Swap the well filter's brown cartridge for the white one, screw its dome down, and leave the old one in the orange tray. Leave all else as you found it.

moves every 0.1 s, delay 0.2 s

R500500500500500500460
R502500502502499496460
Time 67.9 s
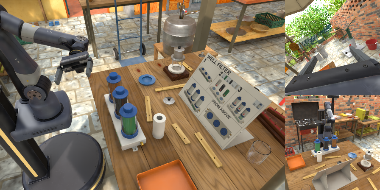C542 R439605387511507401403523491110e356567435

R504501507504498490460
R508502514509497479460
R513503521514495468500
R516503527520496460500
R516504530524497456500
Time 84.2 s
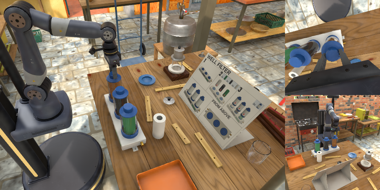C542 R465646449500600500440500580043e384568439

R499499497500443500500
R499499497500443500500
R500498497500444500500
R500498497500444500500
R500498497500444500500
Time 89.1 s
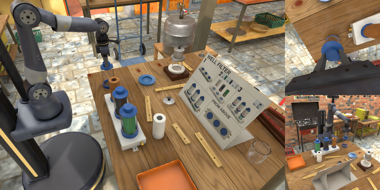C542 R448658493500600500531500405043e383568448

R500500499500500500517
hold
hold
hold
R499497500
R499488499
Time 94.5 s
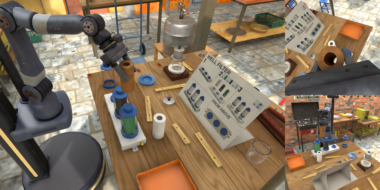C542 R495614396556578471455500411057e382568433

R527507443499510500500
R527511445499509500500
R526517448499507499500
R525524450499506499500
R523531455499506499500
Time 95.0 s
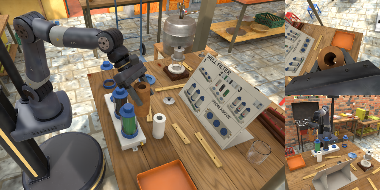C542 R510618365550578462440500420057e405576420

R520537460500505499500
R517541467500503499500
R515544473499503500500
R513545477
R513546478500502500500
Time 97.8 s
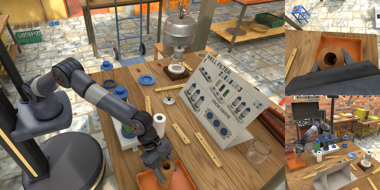C542 R528676330546577455430500429057e432606398

hold
hold
hold
hold
hold
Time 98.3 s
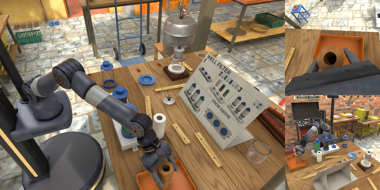C542 R528678330545577455430500429078e433607398

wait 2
R498489502
R496477504500500500505
R494463506
R493455508500501500506
R495454517500504500500
R498459527500507500500
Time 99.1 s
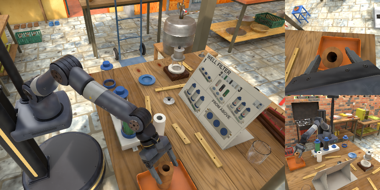C542 R527667332545577455430500429088e429600401

R502469536500509500500
R505477542500511501500
R506482546501512501500
R506484547501513500500
R504487548500513500500
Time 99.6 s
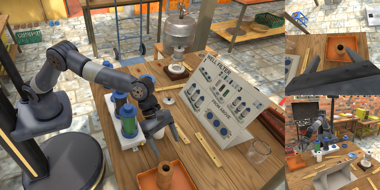C542 R527649350537577449419500441089e428593413

R501493548500512500500
R498499549500511500500
R495504550500511500500
R490509548500510501500
R487511546500509501500
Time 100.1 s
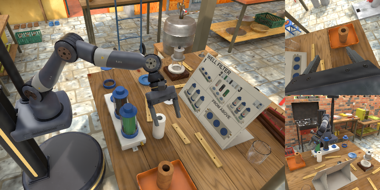C542 R528645376525577442408500461089e431592427

R487512542501507500500
R489512536501505500500
R491510525500504500500
R494507516500503500500
R497503507
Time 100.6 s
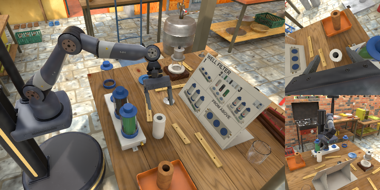C542 R522652399517578439404500474089e429590436

hold
R499499500
R499499500
hold
hold
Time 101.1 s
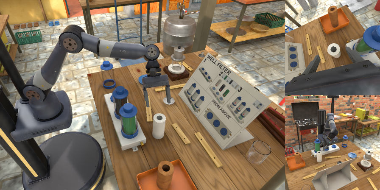C542 R521653402515578439403500476089e429590437

hold
hold
R499499499
R499499498
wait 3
R500510496
R500522491
R501534487
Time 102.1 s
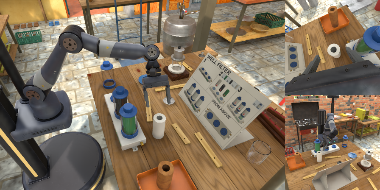C542 R522655401516578439403500476089e430591437

R501539485
R502539483
R502532483
R502524485
R501516489
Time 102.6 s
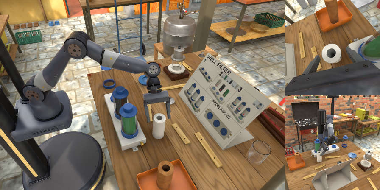C542 R523674392515578439403500476089e435597433

R500508495
hold
hold
R499499500500500500460
R499499499500500500460
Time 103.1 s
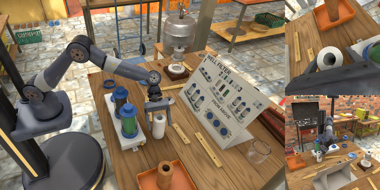C542 R523679390515578439403500476089e437599431

R499499500500500500460
R499499500500500500460
R499499500500500500460
R499499500500500500460
R499499500500500500490
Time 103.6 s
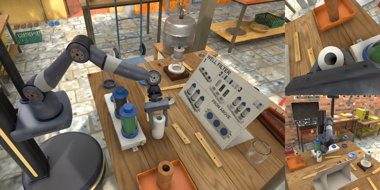C542 R523679390515578439403500476058e437599431

R499499500500500500490
R499499500500500500490
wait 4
R499490500
R499478500
R500463499
R500453499
R498449503500499500500
R496449509
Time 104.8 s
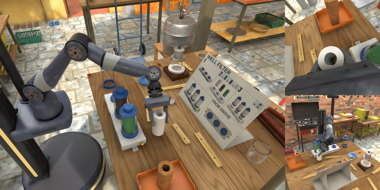C542 R524667389515578439403500475057e434595431

R492454519500497500500
R488464529500495500500
R483474539500494500500
R481483545500493500500
R480491547500492500500
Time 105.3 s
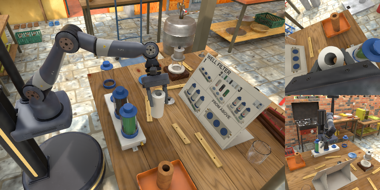C542 R520644400519578440405500470057e423585437

R480496548500491500500
R481497549500490500500
R482498548501490500500
R479500547501488501500
R475502545500485501500
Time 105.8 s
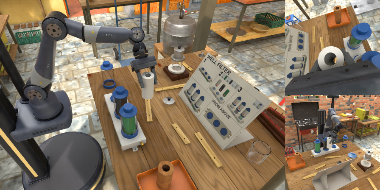C542 R509640426529577444411500454057e409577445

R469505538500481500500
R463509530501478500500
R460513518501476500500
R458516508501475500500
R460516502501476501500
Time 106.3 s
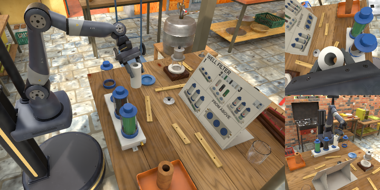C542 R495643446544577455428500430057e393570446

R463515499500477501500
R468513498500480500500
R474510498500484500500
R483507498500489501500
R489504499500493501500
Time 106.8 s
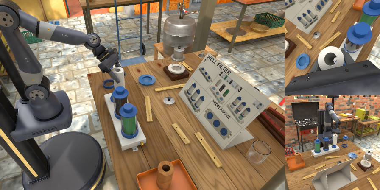C542 R473651447560577480468500405057e366566436

R495502500500496500500
hold
hold
hold
hold
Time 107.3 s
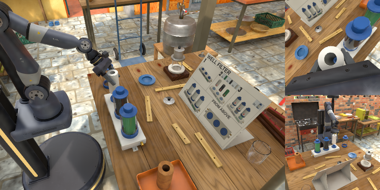C542 R469653447562577486477500403057e362566435

hold
hold
R501500499
hold
R500500500
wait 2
R500506500
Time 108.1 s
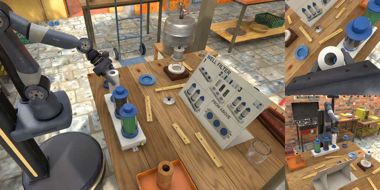C542 R469653447562577486477500403057e362566435

R500513500
R500514500
R500511501
R500506501
hold
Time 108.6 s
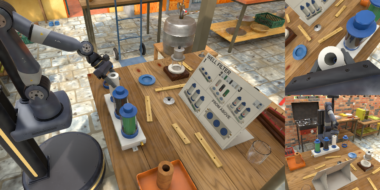C542 R469658447562577485477500403057e365566436

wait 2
R500501499
R500503499
R500505499
R500505499
R500505499
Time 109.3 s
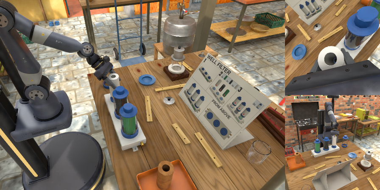C542 R469660448562577486477500403057e367566436

R500505500
R500506499
R500506499
R500505499
R500505499
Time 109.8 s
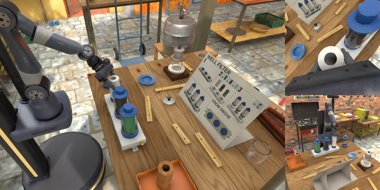C542 R470663448562577486477500403057e369566437

R500505499
R500505499
R500500499500500500500
hold
hold
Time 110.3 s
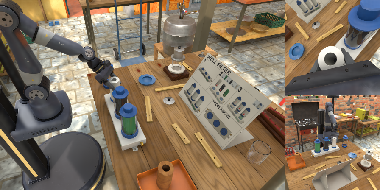C542 R470665448562578486477500403057e371566438

hold
hold
hold
R500500499500500500521
hold
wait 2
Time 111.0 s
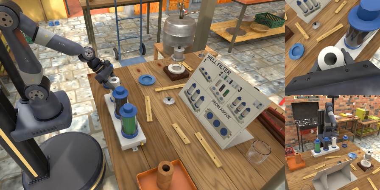C542 R470665447561578486477500403066e371566438

R499498500
R498490500
R496478501
R493464502
R489454503500499501484
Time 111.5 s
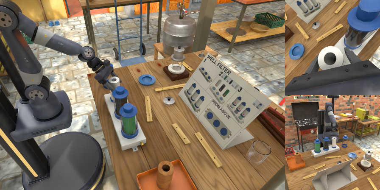C542 R469664447561578486477500403078e369566437

R487456513500496506500
R486465526501490511500
R486480538501485516500
R484492544501482520500
R483500548500481521500
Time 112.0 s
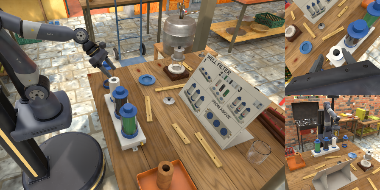C542 R462641456554584492487499401062e356567432

R482501549499480522500
R482501548498481522500
R483500545497482520500
R485500537497485517500
R487502529497488514500
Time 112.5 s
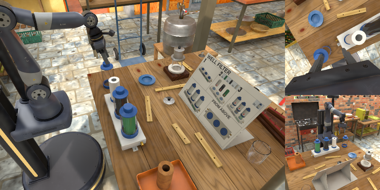C542 R452640481518598502523498403062e372566439

R492507518498492509500
R495512510499496505500
R498509503
hold
hold
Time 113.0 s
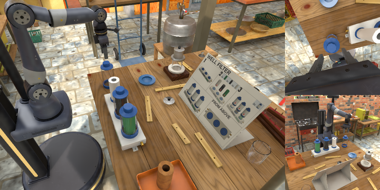C542 R447643493500600499539499408062e380567445

hold
hold
R501508500
R502518500
R501526500
R501528500
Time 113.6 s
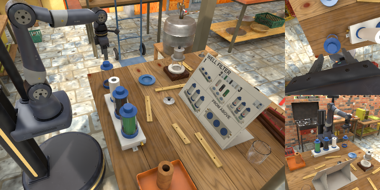C542 R448646493500600500539500408062e381568446

R501524499
R501516499
R500507499
R500502499
hold
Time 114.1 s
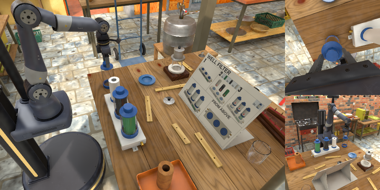C542 R448658493500600500539500408062e384568448

R500499500500500500460
R500499500500500500460
R500500499500500500460
R500500499500500500460
R500500499500500500460
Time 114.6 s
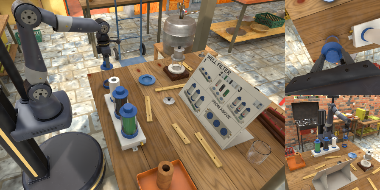C542 R448658493500600499539500408047e384568448

R500500499500500500490
R499500499500500500490
R499500499500500500490
hold
hold
hold
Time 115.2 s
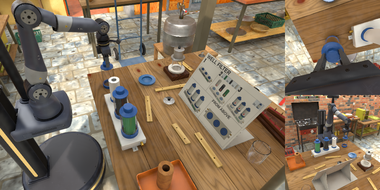C542 R448658493500600500539499408043e384568448

hold
R500489498
R501477498
R501464499
R500454500
R499448500
R499448500
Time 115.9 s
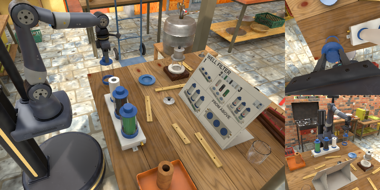C542 R449644493500600499539500408043e381568446

R500448498
R502448496501501500500
R505449489501503500500
R507454481500505500500
R511463470500509500500
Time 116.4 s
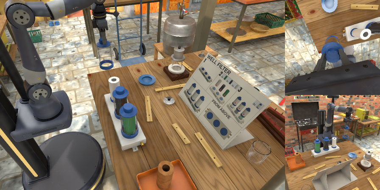C542 R449615491500600500537500407043e379567444

R515475461500512500500
R517486454500514500500
R517495453499515500500
R518499451499516500500
R518501452499515500500
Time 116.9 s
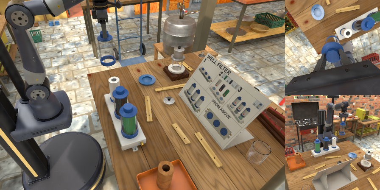C542 R457603470500600500515500401043e381567442

R518505455500514500500
R515511462500512500500
R509520477499508500500
R503528491
R500533499
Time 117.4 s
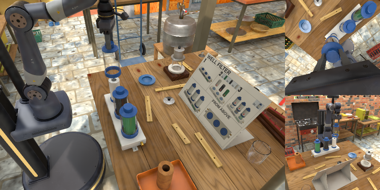C542 R466609449499600500491500400043e384568439

R500536500
R500540499
R500544499
R499543500
R498538500
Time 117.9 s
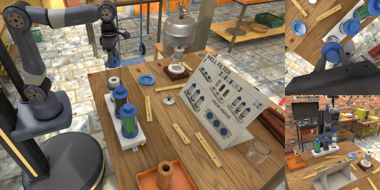C542 R466630449499600500491500400043e383568438

R499527500
R499517500
R499508500
hold
R500499499
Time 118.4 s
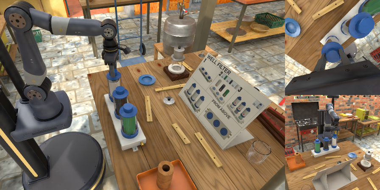C542 R466644449499600500491500400043e384568439

hold
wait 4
R499501499
R499502499
R500504499
R500505499
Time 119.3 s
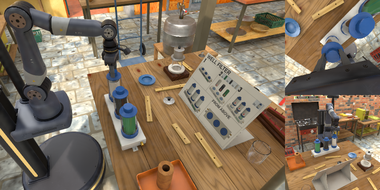C542 R466644449499600500491500400043e384568439

R499505499
R499505500
R500504500
R500499499
hold
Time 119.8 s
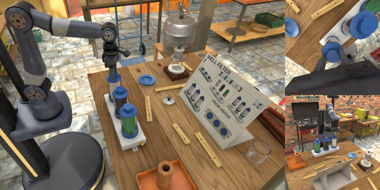C542 R466647449499600500491500400043e385568439

hold
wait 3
R500499498500514500500
R500499498500530500500
R500500498500543500500
R500500499500552500500
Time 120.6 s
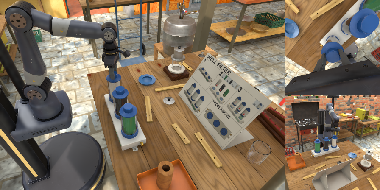C542 R466647449499600500477500403043e384568439

R500500499500557500500
R500499499500558500500
R501499500499558500500
R501499500499558500500
R501499500499558500500
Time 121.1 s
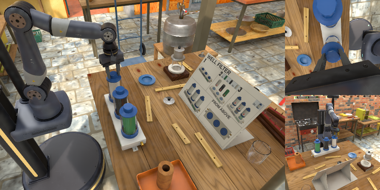C542 R465647448500600500406500466043e384568439

R502499500499557500500
R502499500499557501500
R502499499499558501500
R503499500500558501500
R503499500500557500500
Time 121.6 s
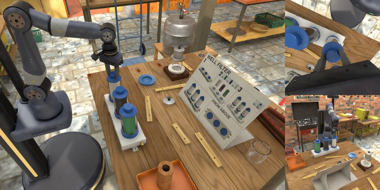C542 R465647448500600500418500558043e384568438

R503499499500557500500
R503499499500558500500
R504499498500558500500
R504499498500558500500
R504498497500558500500
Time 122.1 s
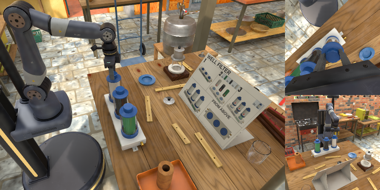C542 R464647449500600500524500597043e384568439

R504498497499558500500
R503498497499557500500
R503498496499558500500
R502498496499558500500
R502498496499558501500
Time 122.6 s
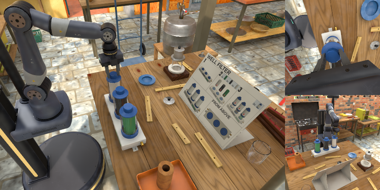C542 R465647450500600501597500526043e384568439

R501498495499558501500
R501497495499559501500
R500497496499557501500
R500498496500553501515
R500498496500534501513
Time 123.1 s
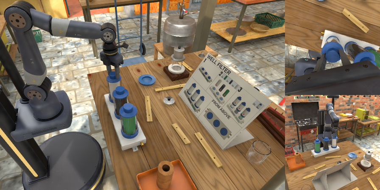C542 R465647449501600500568500426043e384568439

R499498497500513501500
hold
R499500500500496501500
R500499500500475500500
R500499500500454500500
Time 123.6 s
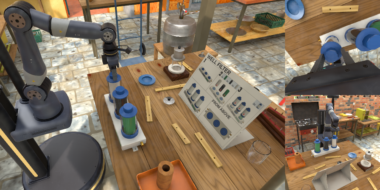C542 R465647448500600500533500406056e384568438

R500500500500445500500
R500500500500443500500
R500500500500442500500
R500500499501442500500
R500500499501442500500
